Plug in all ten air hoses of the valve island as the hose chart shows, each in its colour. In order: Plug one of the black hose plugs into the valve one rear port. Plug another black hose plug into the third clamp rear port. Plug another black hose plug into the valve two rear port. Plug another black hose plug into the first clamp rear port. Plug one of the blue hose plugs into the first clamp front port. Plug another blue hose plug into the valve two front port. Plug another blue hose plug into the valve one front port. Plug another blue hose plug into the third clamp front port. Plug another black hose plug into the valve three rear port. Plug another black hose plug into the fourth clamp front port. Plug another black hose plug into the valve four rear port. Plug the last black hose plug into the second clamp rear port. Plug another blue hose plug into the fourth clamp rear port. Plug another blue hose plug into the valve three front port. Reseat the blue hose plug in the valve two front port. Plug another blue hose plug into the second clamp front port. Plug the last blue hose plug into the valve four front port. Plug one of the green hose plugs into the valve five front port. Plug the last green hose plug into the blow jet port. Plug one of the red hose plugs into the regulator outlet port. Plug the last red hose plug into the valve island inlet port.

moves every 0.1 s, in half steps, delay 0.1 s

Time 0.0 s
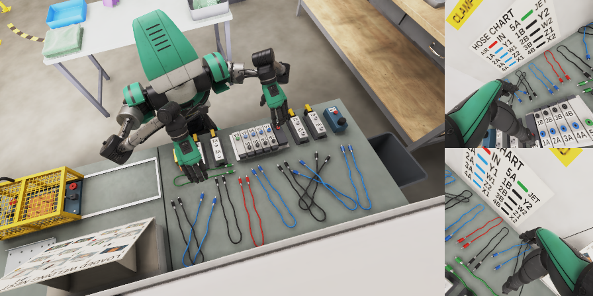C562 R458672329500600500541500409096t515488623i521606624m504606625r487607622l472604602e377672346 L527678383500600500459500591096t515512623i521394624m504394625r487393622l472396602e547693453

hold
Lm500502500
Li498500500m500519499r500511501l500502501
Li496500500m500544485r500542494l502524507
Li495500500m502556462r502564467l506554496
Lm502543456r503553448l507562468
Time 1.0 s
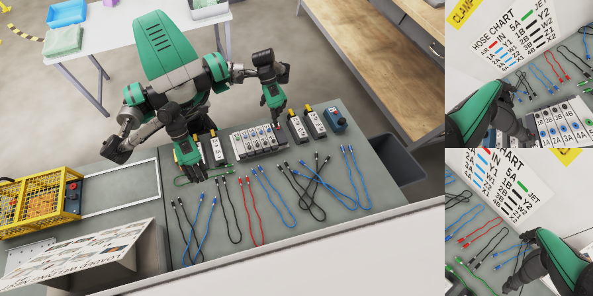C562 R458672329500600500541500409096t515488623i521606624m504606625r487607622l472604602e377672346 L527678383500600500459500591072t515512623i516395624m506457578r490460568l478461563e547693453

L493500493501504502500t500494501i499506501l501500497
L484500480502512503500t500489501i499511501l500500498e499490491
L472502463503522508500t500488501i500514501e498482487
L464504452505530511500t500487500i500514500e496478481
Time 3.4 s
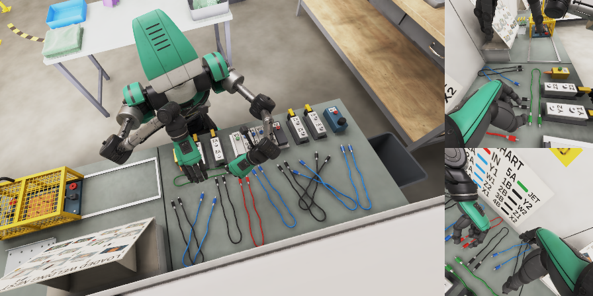C562 R458672329500600500541500409096t515488623i521606624m504606625r487607622l472604602e377671346 L486706340478587543580491559013t515473624i515434625m506456574r490460566l479461560e521699406

L466554482506536513500
L467564484506536513500e452496465
L471572486505532511500e455492470
L479570488504526509500
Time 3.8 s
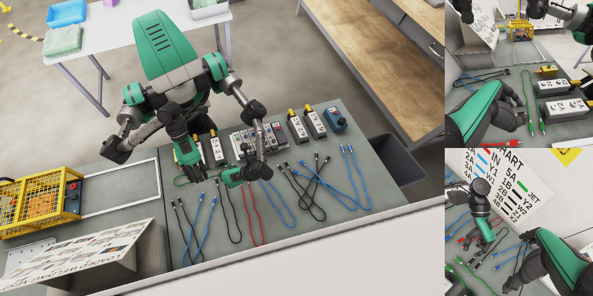C562 R458672329500600500541500409096t515488623i521606624m504606625r487607622l472604602e377672346 L480717337482584552592495540013t515473624i515434625m506456574r490459566l479461560e513699400

L483556490501520509500
L487544495502516506500
L493524497
L497510499500504500500
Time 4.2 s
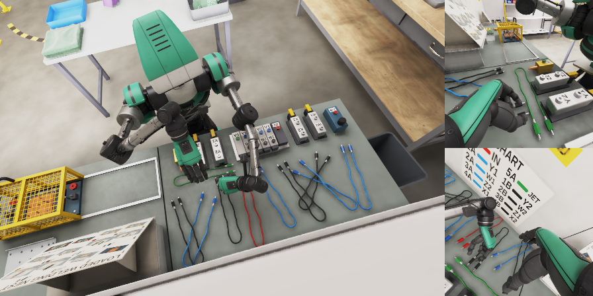C562 R458672329500600500541500409096t515488623i521606624m504606625r487607622l472604602e377672346 L477728336485582556596500527013t515473624i515434625m506456574r490459566l479461560e502698394

hold
hold
L500498500500500500500
hold
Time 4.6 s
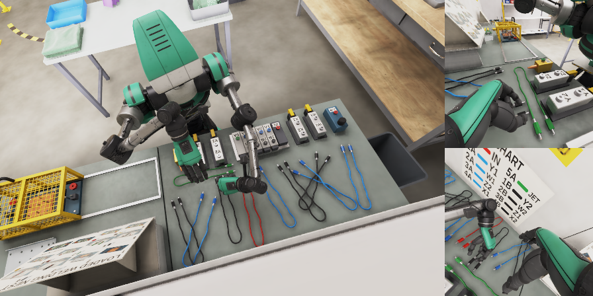C562 R458672329500600500541500409096t515488623i521606624m504606625r487607622l472604602e377672346 L477728336485582556596500526013t515473624i515434625m506456574r490459566l479461560e501698394

hold
L496512501t500499500
L491526501t501494499i501504499m500500499r500500499l500500499
L491538501t500498500i500502500m499500500r500501500l501500500
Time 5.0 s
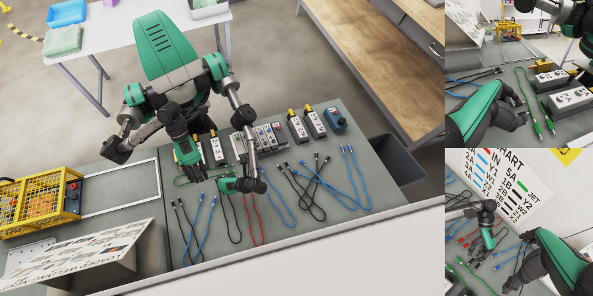C562 R458672329500600500541500409096t515488623i521606624m504606625r487607622l472604602e377672346 L476730336485582556596500526012t515472624i515434625m506456574r490459566l479461560e501698394

L494536499t500496499i500503499m500500499
L497530499t500494499i500506499m500500498r500500498l500500498
L499520498t500501500i500499500m501500500r500499500l499500500
L500512500m500500501r500500501l500500501
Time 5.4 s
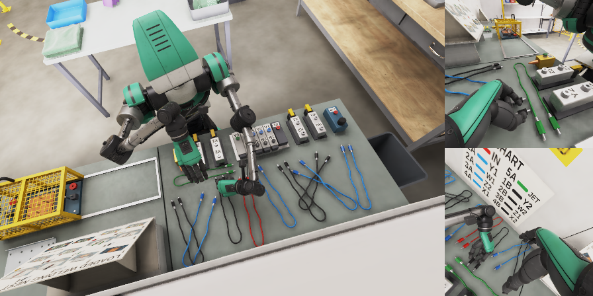C562 R458672329500600500541500409096t515488623i521606624m504606625r487607622l472604602e377672346 L476737335485582556596500526004t515466624i516440624m506456573r490460565l478461558e500702394

hold
hold
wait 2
L501502502
L499504503
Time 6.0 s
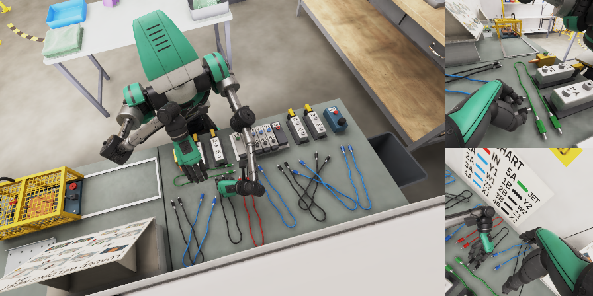C562 R458672329500600500541500409096t515488623i521606624m504606625r487607622l472604602e377672346 L476738335485582556596500526010t515470624i516436625m506456574r490460566l479461560e500702394

L498506501
L498506501
L498508501
L500508500
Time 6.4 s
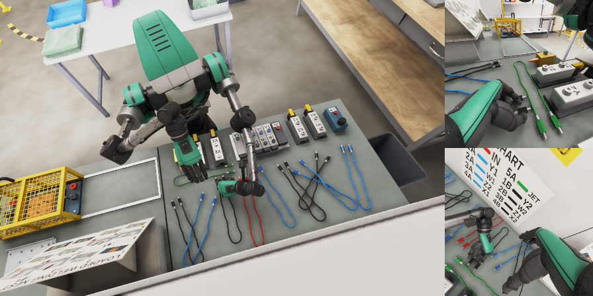C562 R458672329500600500541500409096t515488623i521606624m504606625r487607622l472604602e377672346 L475739336485582556596500526010t515470624i516436625m506456574r490460566l479461560e501703394

L500508500
L498508501
L499508503
L500504500
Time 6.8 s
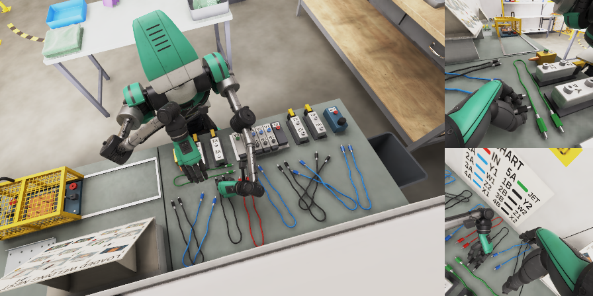C562 R458672329500600500541500409096t515488623i521606624m504606625r487607622l472604602e377672346 L475741336485582556596500526010t515470624i516436625m506456574r490460566l479461560e500704395

L500502500
Le504494502
L500502500
hold
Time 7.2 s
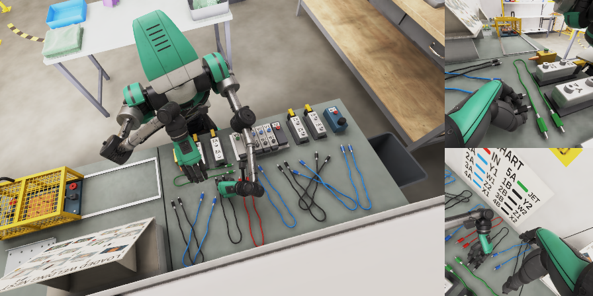C562 R458672329500600500541500409096t515488623i521606624m504606625r487607622l472604602e377672346 L475741336485582556596500526009t516470624i516436625m506456574r490460566l479461560e500704394

hold
L500500500t498501501
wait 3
Lt497502500
hold
L499500503t499495500i500502501
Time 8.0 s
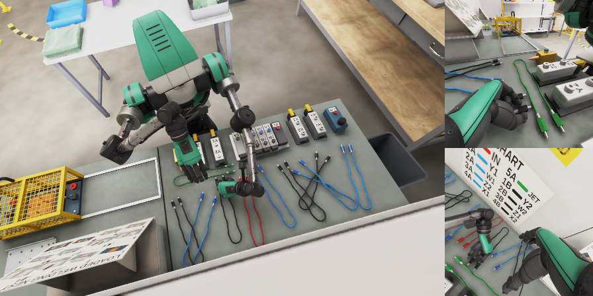C562 R458672329500600500541500409096t515488623i521606624m504606625r487607622l472604602e377672346 L475741336485582556596500526009t516470625i516436625m506456574r490460566l479461560e500703394

Lt499494500i500503501
L501500502498500501500i500504500
L500500500t499493500i500506500
Lt499498499i500503499
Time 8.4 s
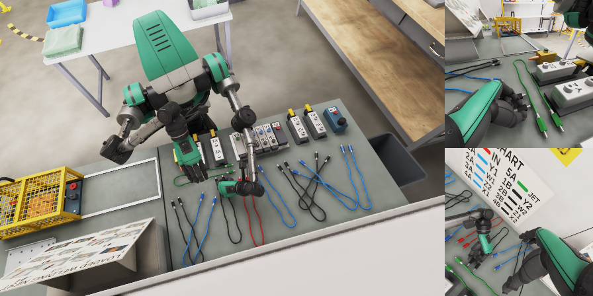C562 R458672329500600500541500409096t515488623i521606624m504606625r487607622l472604602e377672346 L475741336485582555596500526004t516466625i515438626m506456574r490460566l479461560e501703395

Lt500489496i502511497m500500499r500499499l500500499
Lt500488495i502511496m500500497r500500497l500500497
Lt500490497i501508498
Lt500492498m500500497r500500497
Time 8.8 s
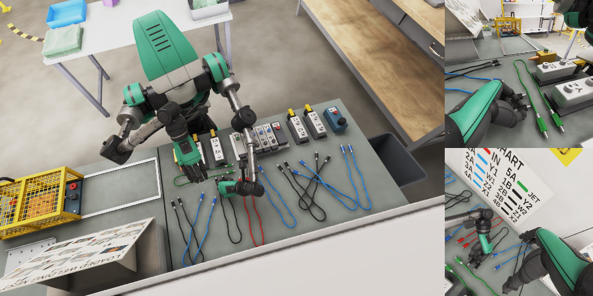C562 R458672329500600500541500409096t515488623i521606624m504606625r487607622l472604602e377672346 L475741336485582555596500526002t516465624i516440626m506456572r490460564l479461558e501703395

Lm500500497l500499498
Lr500499498
Lm500500498r500499498
Ll501500499
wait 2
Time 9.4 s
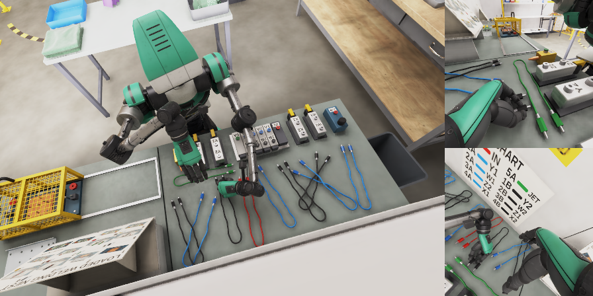C562 R458672329500600500541500409096t515488623i521606624m504606625r487607622l472604602e377672346 L475741336485582555596501526002t516465625i516440626m506456569r490459561l479460555e501703395

L500482500r500500501
L500464500499500498500m500500501l500500501
L501444502490502500500t500492498i501507498
L503436505483504500500t500496499i501503499
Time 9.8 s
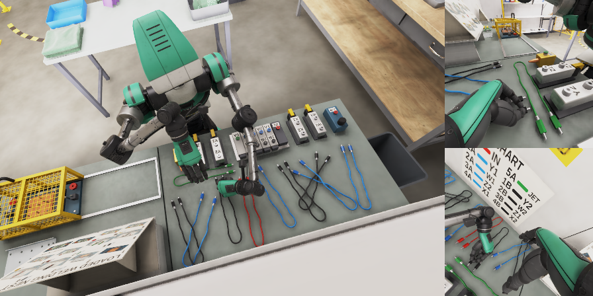C562 R458672329500600500541500409096t515488623i521606624m504606625r487607622l472604602e377672346 L475735336485583553597500526000t516459623i516446624m506456569r490459562l479460556e504702395

L510434510474506501500t500495498i501504498e554486526
L497516499506498501500t499500501i500501501m500501505r500501504l500501503e489502495
Lt499500501
L491538497514498500500t499499501l500501503
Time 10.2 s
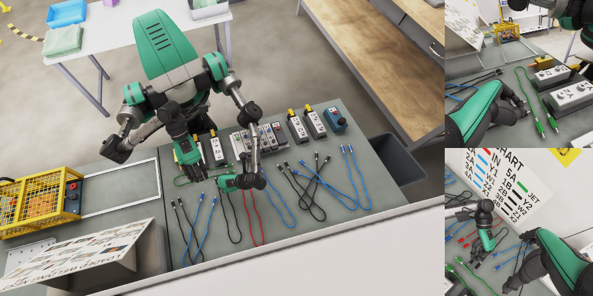C562 R458673329500600500541500409096t515488623i521606624m504606625r487607622l472604602e377672346 L475734336485584552597501526000t515459624i516446625m506457573r490460565l479461558e505702396

L501496497t500498500i500504500
Lt501489496i502511496m500499498r500499499l500500499
Lt501486495i502513495m500500498r500500498
Lt500496498i500500499m500500498
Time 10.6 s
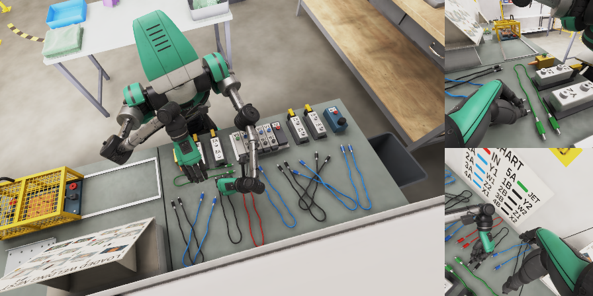C562 R458672329500600500541500409096t515488623i521606624m504606625r487607622l472604602e377672346 L476734336486584552597501526000t515458624i517448625m506456573r490460565l478461559e505702396

Lt500518503i499480503
Lt498536503i497464502m500500501r500500501
Lt501544502i499458500m500500502l501500501
Lt501535498i500465496r500500502
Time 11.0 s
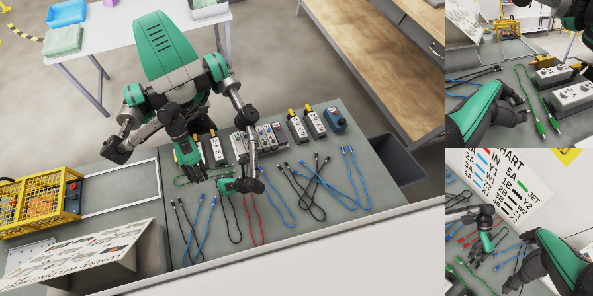C562 R458672329500600500541500409096t515488623i521606624m504606625r487607622l472604602e377672346 L475734336486584552597501526037t514487627i514415628m506457573r490460565l478461558e505702396

Lt501525496i501479496
Ll500500501
hold
hold
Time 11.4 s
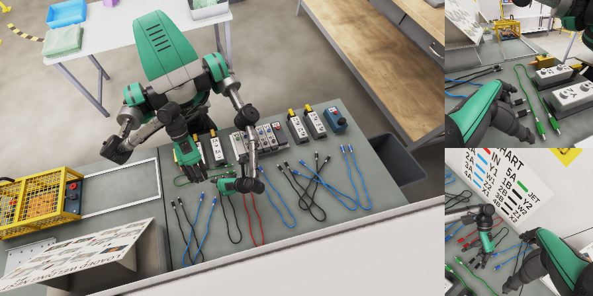C562 R458672329500600500541500409096t515488623i521606624m504606625r487607622l472604602e377672346 L475734336485584552597501526070t515511623i515396624m506457574r490460566l479461560e505702396

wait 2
Lt500494501i500502500
Lt500489501i500507501
Lt500485501i500512501
Lt500487496i500509499
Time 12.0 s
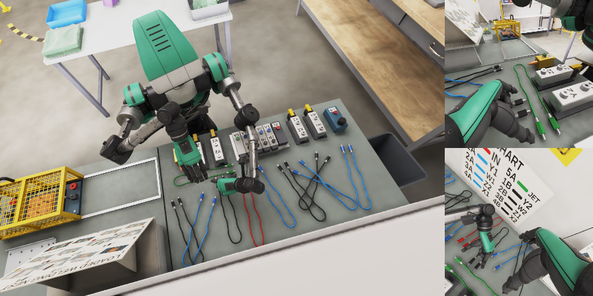C562 R458672329500600500541500409096t515488623i521606624m504606625r487607622l472604602e377672346 L475734336486584552597501525059t515504624i515403626m506457574r490460566l479461560e505702396

Lt500488490
Lt501488483i500506491
Lt501491486i500510484
Lt501489491i501511484
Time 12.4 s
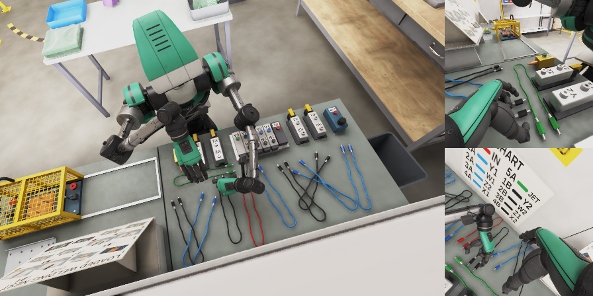C562 R458672329500600500541500409096t515488623i521606624m504606625r487607622l472604602e377672346 L475734336486584552597501526037t516487612i515414621m506457574r490460566l479461560e505702396

Lt501489497i501510490
Li502510497
Lt500497499i501509499
hold
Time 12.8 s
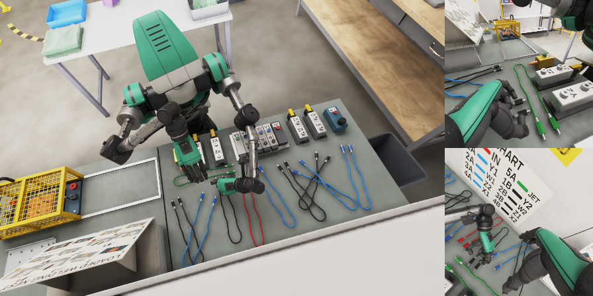C562 R458672329500600500541500409096t515488623i521606624m504606625r487607622l472604602e377672346 L475734336486584552597501526019t517476607i517428608m506457574r490460566l479461560e505702396

Li500504500
Li500502500
Lt500499500
Lt501497501
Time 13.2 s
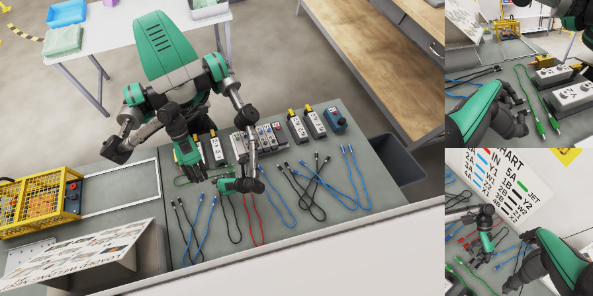C562 R458672329500600500541500409096t515488623i521606624m504606625r487607622l472604602e377672346 L475734336486584552597501526017t517476606i517433608m506457574r490460566l479461560e505702396

Lt500499500i500502499
Li500501500
Lt500499499i500501499
Lt500496499i500503499m500500498r500500498l500500499
Lt500499500i500499500m500499500r499500500l501500500
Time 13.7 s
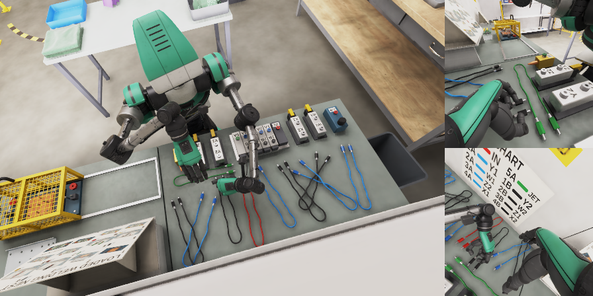C562 R458672329500600500541500409096t515488623i521606624m504606625r487607622l472604602e377672346 L475734336486584552597501526015t517475606i517434608m506457574r490460566l479461560e505702396

Lt501499501l501500500
Lt500500501m500500501r500500501l500500501
hold
Li500499501
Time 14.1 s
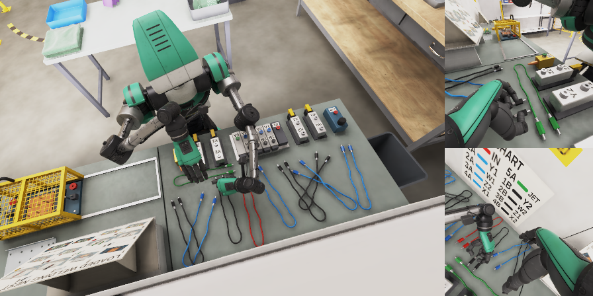C562 R458672329500600500541500409096t515488623i521606624m504606625r487607622l472604602e377672346 L475734336486584552597501526013t517472607i517433608m507457574r490460566l479461560e505702396

Lt501505507i499494509
Lt501518516i497480517
Lt501528517i498468515
Lt498532510i499472507
Lt499523502
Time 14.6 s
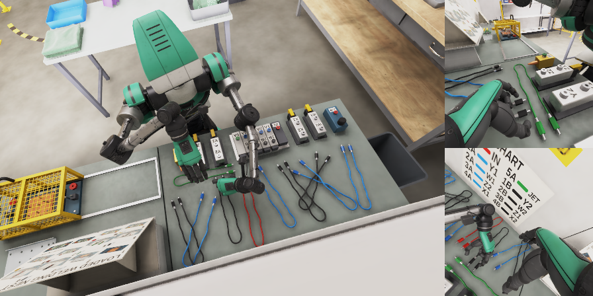C562 R458672329500600500541500409096t515488623i521606624m504606625r487607622l472604602e377672346 L475734336486584552597501526055t518499625i515402625m507457574r490460566l479461560e505702396

Lt498512499i501492499
Lt498505499i500496499
hold
hold
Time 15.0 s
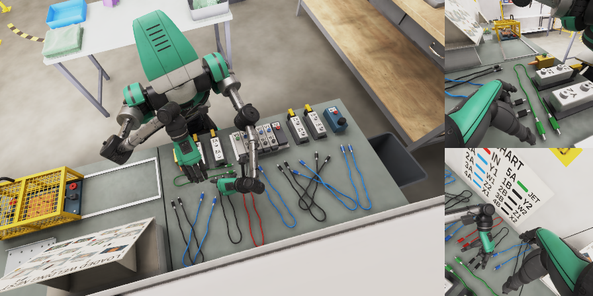C562 R458672329500600500541500409096t515488623i521606624m504606625r487607622l472604602e377672346 L475734336486584552597501526071t515511623i515395624m507457574r490460566l479461560e505702396

L500504500503500501500t500496501i500504501
L498510501t500490501i500510501
L498512501506498501500t500485501i500511501
L500512500504498499500t500487500i500513500
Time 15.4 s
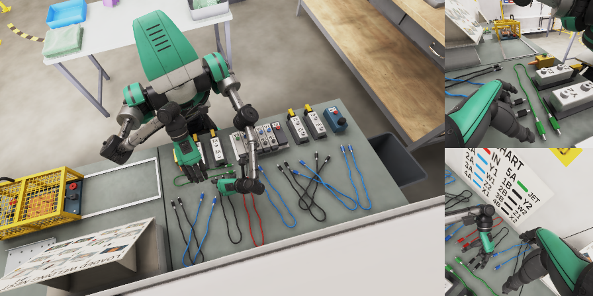C562 R458672329500600500541500409096t515488623i521606624m504606625r487607622l472604602e377672346 L475736336485583554597501526057t515502624i515404625m507457574r490460566l479461560e504702395

L500510500504498499500t500488500i500513500
L498506501503500501500t500487500i500514500
L498504501t500485500i500513500
Lt500487500i500513500
